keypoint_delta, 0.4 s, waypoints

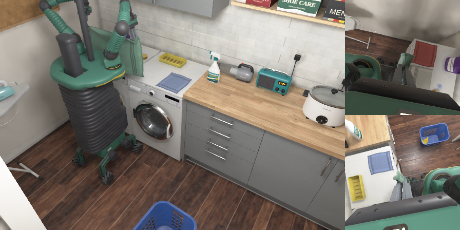R -276 908 1920, 22 97 -14, -54 0 -84, 6. L -730 912 2214, -21 97 14, 55 0 84, 7. Base. Camera 2205, 1 66 75, 100 -1 0

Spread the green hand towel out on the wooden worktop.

R498500499499499496504499504 L499500499502499504497499497 B500500500
